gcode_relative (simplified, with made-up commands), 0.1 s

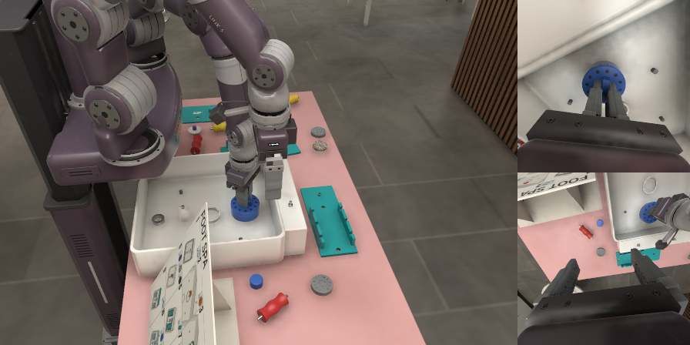R 324 -306 1113, 1 0 -100, 0 100 0, 94. L 293 -100 848, 0 0 -100, -55 -83 0, 13. Base. Camera 230 -895 1637, 10 75 -66, 99 -13 0

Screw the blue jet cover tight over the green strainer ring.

T2 G91 G1 X0.0 Y0.1 Z1.0 A0.0 B0.0 C0.0 S0.0
